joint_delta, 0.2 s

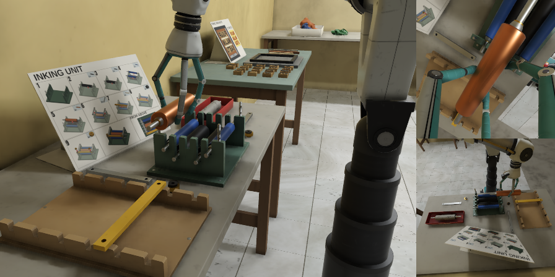R joints 111 17 -112 102 -85 70 85, 478 44 191, 17 -1 -98, -98 7 -17, 58, tips 0 -24 202, 36 21 199, -35 21 199. Torso joints 370. Camera 179 836 457, 24 -90 -37, -97 -26 0

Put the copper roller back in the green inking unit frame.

R504556491538503502477485t500528491i494479496m508478496 T501
